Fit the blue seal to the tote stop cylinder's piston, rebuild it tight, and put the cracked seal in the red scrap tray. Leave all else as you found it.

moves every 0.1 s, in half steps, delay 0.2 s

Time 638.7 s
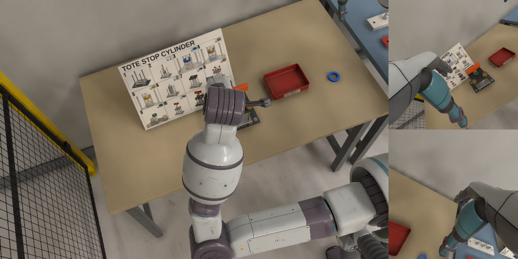C563 R594751490500600500476500597119t521487652i530630654m506630655e693765462 L495733379500600499524499403119t521514652i530370654m506370654e480770292

hold
L500498500
R500502500 L500494500
Re504498498 L501490498e500492503
Re505494497 L501484498e500488503
R500500500e507492495 L500480500e500482500
Re507492495 L500476500e500478500
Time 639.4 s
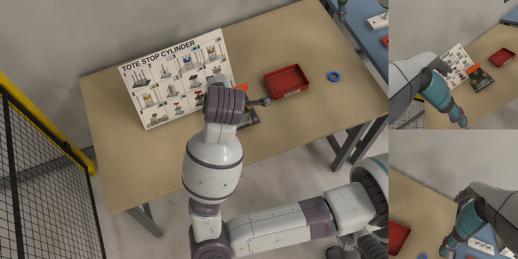C563 R594751491500600500476500597119t521487652i530630654m506630654e694764462 L495730379500600500524499403119t521514652i530370654m506370654e480768293

Re509490495 L500472500e500474500
Re511490493 L500468500e501470498
R500502500e511488493 L500464500e500466497
Re511488493 L500462500e500462497
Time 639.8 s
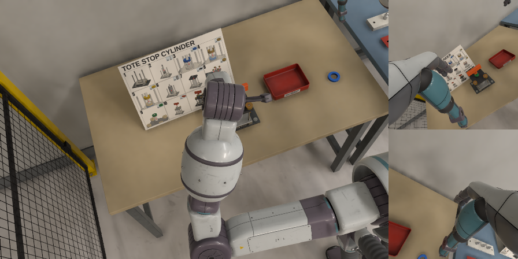C563 R594751491500600500476500597119t521487652i530630654m506630654e695762461 L495724379500600499524499403119t521514652i530370654m506370654e480762293

Re511488493 L500460500e500460497
Re511486493 L500458500e500458497
Re509488492 L500456500e500458497
Re510486490 L500456500e501456496
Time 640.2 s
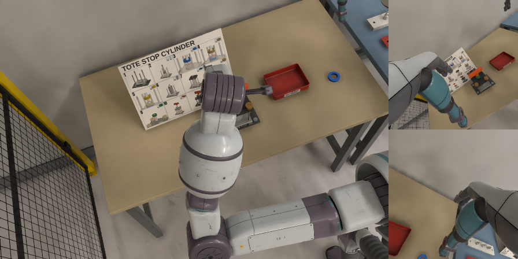C563 R594752490500600500476500597119t521487652i530630654m506630654e698759459 L495717379500600499524499403119t521514652i530370654m506370654e480753292

Re512480492 L500454500e501454496
Re512484492 L500458500e501458496
Re510484490 L500460500e501462496
Re512480489 L500460500e501462496
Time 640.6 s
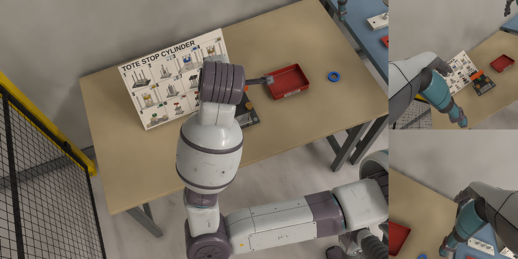C563 R594752490500600500476500597119t521487652i530630654m506630654e700755458 L495706379500600499524499403119t521514652i530370654m506370654e480743292

Re513478490 L500460500e501462496
Re512480489 L500464500e501464496
Re512478489 L500468500e503468497
R500498500e510478490 L500470500e501470498
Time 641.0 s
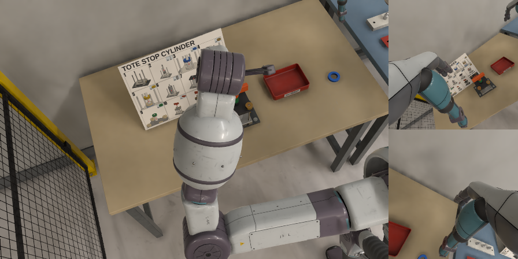C563 R594752490500600500476500597119t521487652i530630654m506630654e702751456 L495698379500600499524499403119t521514652i530370654m506370654e480735291

R500500500e508484491 L500474500e501474498
Re506488492 L499478502e500478497
R500496500 L499484502
R500498500e503492497 L500490500e500490500
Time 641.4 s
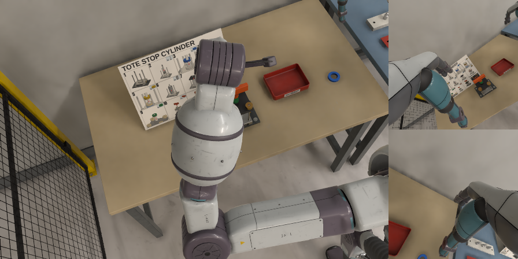C563 R594752490500600500476500597119t521487652i530630654m506630654e704747454 L495692379500600499524499403119t521514652i530370654m506370654e481729290

L502492501
R500494500 L502496501
hold
hold
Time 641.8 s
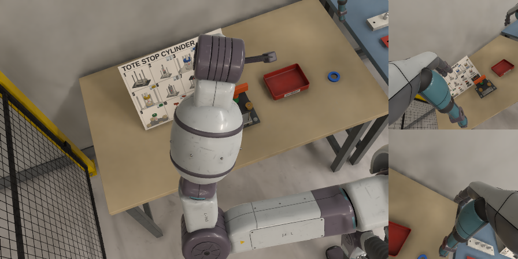C563 R594752490500600500476500597119t521487652i530630654m506630654e704746453 L495691379500600499524499403119t521514652i530370654m506370654e481727290

hold
hold
B500501501
B499504504
B498509509
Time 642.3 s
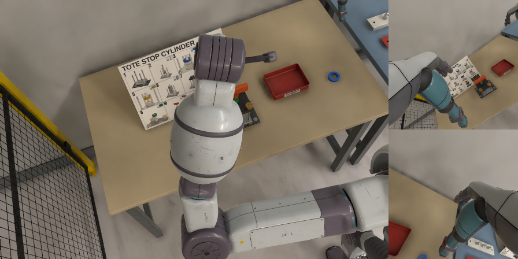C563 R594751490500600500476500597119t521487652i530630654m506630654e704746453 L495691379500600499524499403119t521514652i530370654m506370654e481727290

B497515514
B496521519
B496526523
B495529527
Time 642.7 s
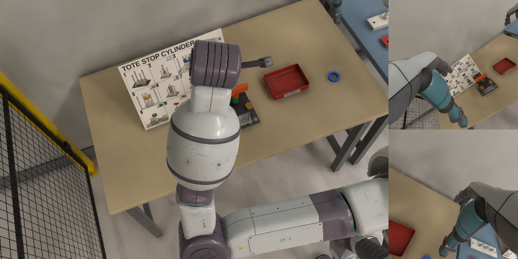C563 R585751487500600499473500596119t521487652i530630654m506630654e693746452 L490690373500600499527499404119t521514652i530370654m506370654e476727281

L496500499 B494532530
B493534532
B493536533
B493536534
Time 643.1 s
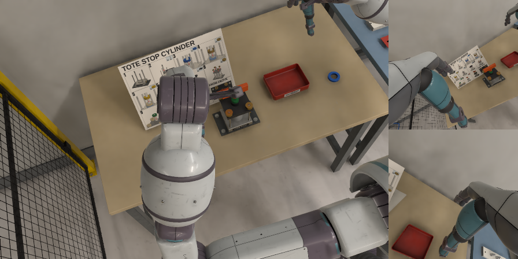C563 R557752475500600499465500594119t521487652i530630654m506630654e668746449 L472691353500600499535499406119t521514652i530370654m506370654e466727260

B493536533
B493534532
B493532530
B494529527
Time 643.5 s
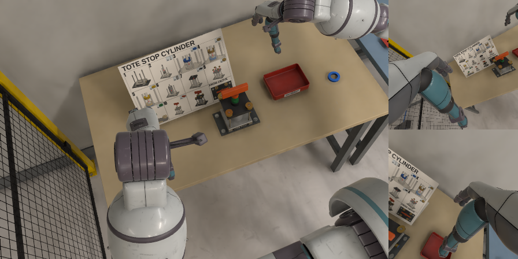C563 R526751457500600500456500590119t521487652i530630654m506630654e639746443 L453691327501600500544499410119t521514652i530370654m506370654e458727234

B495525523
B496520519
B497515514
B499510509
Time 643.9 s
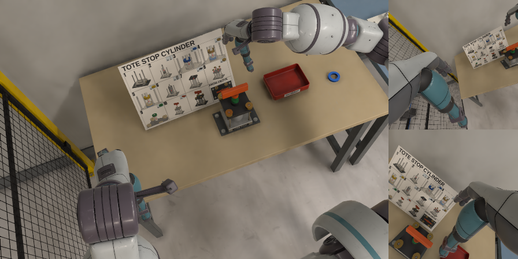C563 R504751441500600500449500586119t521487652i530630654m506630654e619746437 L442691306501600500551500414119t521514652i530370654m506370654e453727216

hold
hold
hold
hold
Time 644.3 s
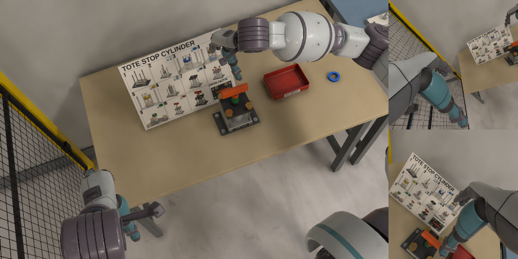C563 R498751436500600500448500585119t521487652i530630654m506630654e615746435 L438691300501600500553499415119t521514652i530370654m506370654e452727211

hold
hold
hold
hold
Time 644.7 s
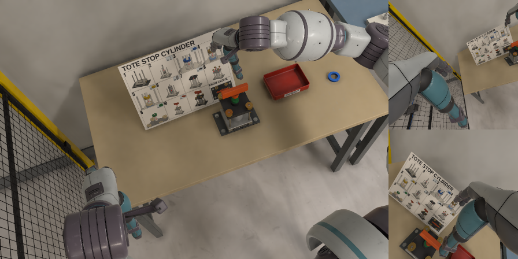C563 R498751437500600500448500585119t521487652i530630654m506630654e615746435 L439690300501600500553499415119t521514652i530370654m506370654e452727212

hold
hold
E499500
E484505
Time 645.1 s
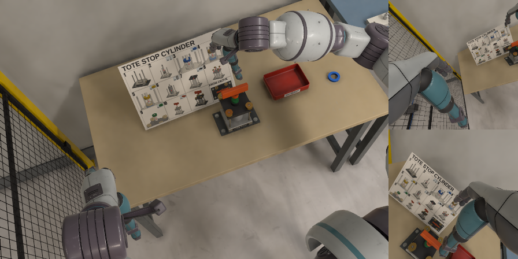C563 R498751437500600500448500585119t521487652i530630654m506630654e615746435 L439690300501600500553499415119t521514652i530370654m506370654e452727211

E455513
E421523
E397530
E392532
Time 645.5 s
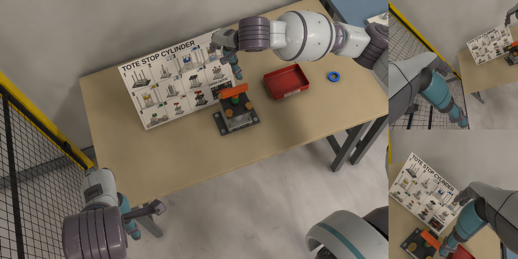C563 R498751437500600500448500585119t521487652i530630654m506630654e615746435 L439690300501600500553499415119t521514652i530370654m506370654e452727211

E407527
E439518
hold
hold
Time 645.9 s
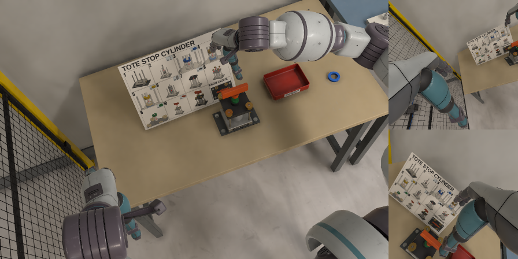C563 R498751437500600500448500585119t521487652i530630654m506630654e615746435 L439690300501600500553499415119t521514652i530370654m506370654e452727211

hold
hold
hold
hold
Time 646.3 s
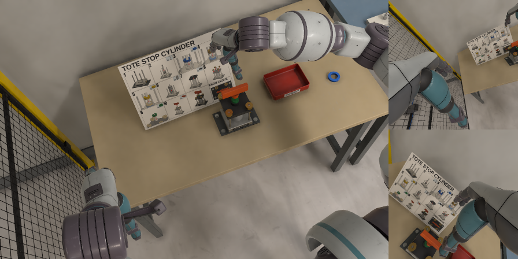C563 R498751437500600500448500585119t521487652i530630654m506630654e615746435 L439690300501600500553499415119t521514652i530370654m506370654e452727211

R512524483502508501500t500501500i500499500m500499500
R521552466504518502500t500504501i500496501m500495500
R522574464506522502500t500507501i500493501m500492500
R519580471506522502500t500510501i500491501m500490500
R513580479504520502500t500511500i500490500m500490500e507542490
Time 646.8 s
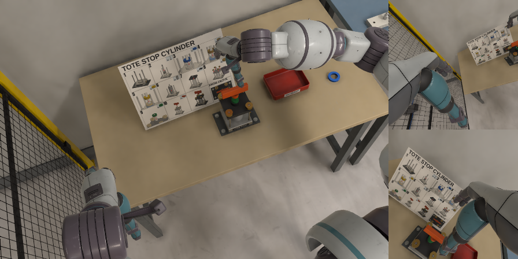C563 R502763431498600503459497591110t522492653i530623655m506624654e617753434 L439690300501600500553499415119t521514652i530370654m506370654e452727211

R507568488503516499500t500511500i500490500m500489500
R502540496503510499500t500510500i500490500m500489500
Rt500510500i500490500m500489500
R501502498t500511500i500490500m500489500
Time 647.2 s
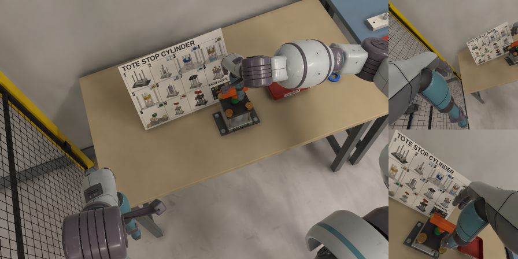C563 R504774429498600505468495595086t522505653i530611655m506611654e617760432 L439690300501600500553499415119t521514652i530370654m506370654e452727211

Rt500511500i500490500m500489500
Rt500510500i500489500m500489500
Rt500509500i500489500m500490500
Rt500509500i500489500m500490500
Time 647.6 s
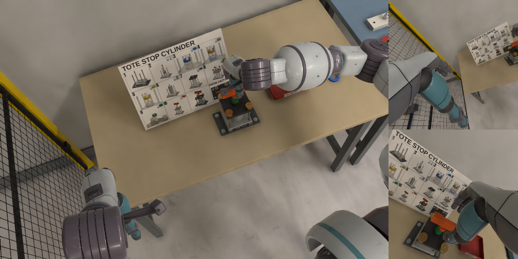C563 R504774428498600505468495595059t522518653i530598655m506597655e617760432 L439690300500600500553499415119t521514652i530370654m506370654e452727211

Rt500509500i500494500m500495500
Rt500502500i500495500m500496500
Rt500503500
Rt500501500i500497500
